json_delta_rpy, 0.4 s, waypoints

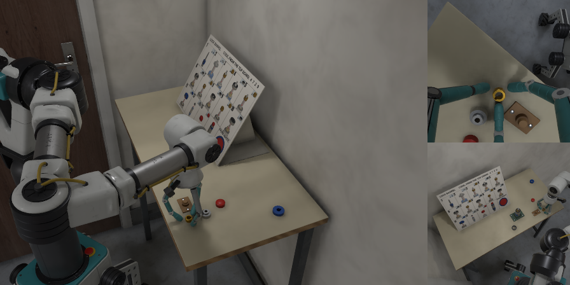R 104 -531 13, 0 0 -100, 45 89 0, 31, tips 0 -22 199, 19 11 199, -19 11 199. Base. Camera -524 -985 875, 68 40 -61, 51 -86 0

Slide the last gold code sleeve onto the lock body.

{"arm": {"grip": 0.10, "thumb": {"thumb_x": 0.0, "thumb_y": 8.9, "thumb_z": 0.0}, "index": {"index_x": -7.0, "index_y": -3.6, "index_z": 0.0}, "middle": {"middle_x": 5.2, "middle_y": -3.4, "middle_z": 0.0}}, "base": {"forward": 0.2, "left": 0.0, "turn_left": 0.0}}
